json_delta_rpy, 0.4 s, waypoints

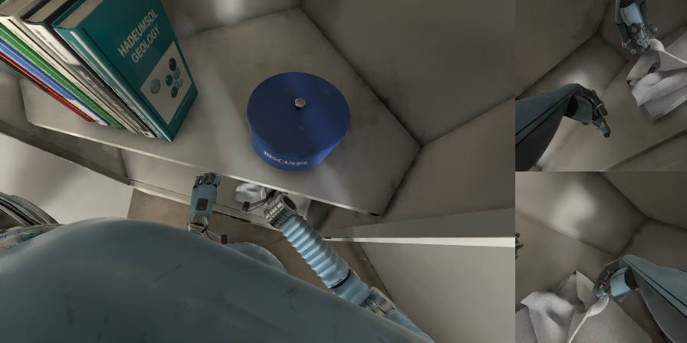R 493 82 321, -1 12 -99, 94 34 4, 0, tips 16 88 123, 25 93 126, 6 101 127, -11 93 122, -28 96 107. L 370 249 285, 24 19 -95, -93 -25 -28, 29, tips 17 -67 127, 25 -112 127, 7 -114 127, -11 -115 122, -28 -118 106. Camera 265 21 954, 34 13 -93, 37 -93 0

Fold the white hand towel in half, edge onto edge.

{"right": {"position": {"x": 30.2, "y": -32.6, "z": 1.2}, "rotation": {"roll": 2.1, "pitch": 1.7, "yaw": -8.1}, "thumb": {"thumb_x": 2.6, "thumb_y": 13.9, "thumb_z": -7.5}, "index": {"index_x": -2.4, "index_y": -10.0, "index_z": -4.0}, "middle": {"middle_x": -0.3, "middle_y": -10.1, "middle_z": -3.1}, "ring": {"ring_x": 0.0, "ring_y": 0.3, "ring_z": 0.0}, "little": {"little_x": 0.1, "little_y": -0.1, "little_z": -0.1}}, "left": {"position": {"x": -4.5, "y": -58.4, "z": 3.1}, "rotation": {"roll": -6.8, "pitch": 8.5, "yaw": -2.7}, "grip": 0.30, "thumb": {"thumb_x": 0.0, "thumb_y": 2.7, "thumb_z": 0.4}, "index": {"index_x": 0.0, "index_y": -0.8, "index_z": 0.3}, "middle": {"middle_x": 0.0, "middle_y": 0.3, "middle_z": -0.1}, "ring": {"ring_x": 0.0, "ring_y": 0.2, "ring_z": 0.0}, "little": {"little_x": 0.1, "little_y": 0.2, "little_z": 0.0}}}
